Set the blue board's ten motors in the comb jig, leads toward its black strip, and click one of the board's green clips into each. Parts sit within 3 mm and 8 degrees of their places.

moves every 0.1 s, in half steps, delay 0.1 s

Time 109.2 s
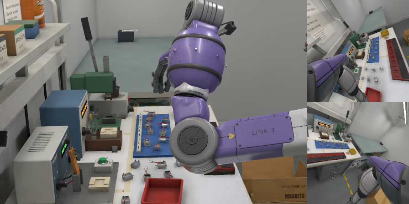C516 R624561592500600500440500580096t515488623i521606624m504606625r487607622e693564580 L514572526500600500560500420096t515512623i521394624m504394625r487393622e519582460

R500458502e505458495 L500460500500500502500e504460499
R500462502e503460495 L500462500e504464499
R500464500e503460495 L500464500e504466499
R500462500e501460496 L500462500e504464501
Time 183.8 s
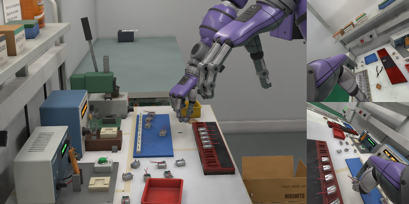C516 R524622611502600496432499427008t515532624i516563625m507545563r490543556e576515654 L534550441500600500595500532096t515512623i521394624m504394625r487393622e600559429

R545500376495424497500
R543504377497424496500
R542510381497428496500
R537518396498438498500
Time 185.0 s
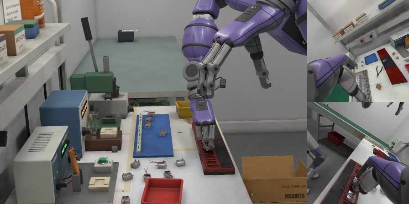C516 R538630575508600498501498400008t515532624i516563625m507545563r490543556e549521636 L533550441500600500595500532096t515512623i521394624m504394625r487393622e600559429

hold
R500506500500504500500
R500510500502506502500
R500512500
R498508498
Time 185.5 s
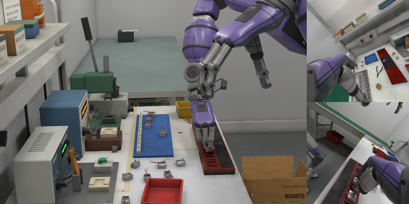C516 R538631575507600498498499400008t515532624i516563625m507545563r490543556e549522637 L533550441500600500595500532096t515512623i521394624m504394625r487393622e600559429

R496506499
R496504501
hold
R498504500
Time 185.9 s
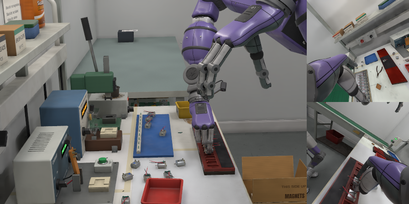C516 R537633575507600499498499400008t515532624i516563625m507545563r490543556e548523636 L533550441500600500595500532096t515512623i521394624m504394625r487393622e600559429

hold
hold
Rt501508498i501492498
R500502498502500500500t500503499i500497499
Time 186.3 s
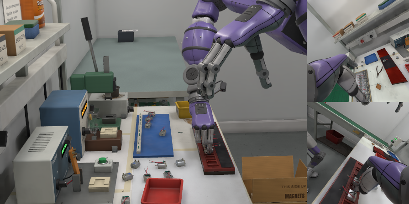C516 R537633575507600498498498400008t515532624i516563625m507545563r490543556e548524636 L534550441500600500595500532096t515512623i521394624m504394625r487393622e600559429

Rt500499500i500501500
R500500498t500499500i500502500
R498494500t500499500i500502500
R500488500t500499500
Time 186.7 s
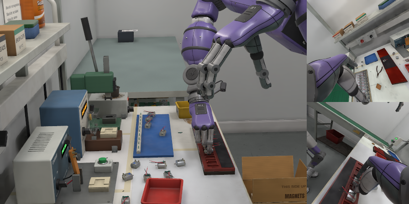C516 R537633575507600499498499400010t515530625i516565625m507545563r490543556e548523636 L533550441500600500595500532096t515512623i521394624m504394625r487393622e600559429

R500480500t500498500i500501500m500500501
R500472502500502500500m500499505r500498505
R490466514500512500500m500500506r500499505
R480462534500524500500i499500500m499500506r500500506
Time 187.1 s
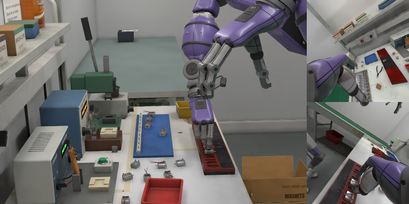C516 R536627576507600499495499400012t515528624i516566625m507544567r490541560e550518636 L533550441500600500595500532096t515512623i521394624m504394625r487393622e600559429

R460468564500544502500m499501504r500499505
R445476589500562502500m500500502r500499505
R436488600500570502500m500500502r500499503
R435498603502572502500m500500502
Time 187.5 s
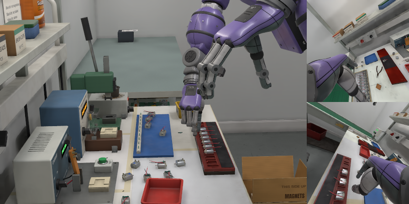C516 R526622592505600496457498410013t515528624i515566625m506544571r490540566e563515646 L534550441500600500595500532096t515512623i521394624m504394625r487393622e600559429

R433502605504574501500
R435502607504576501500m500500502
R437500602504574501500
R435500605504574501500m500499501
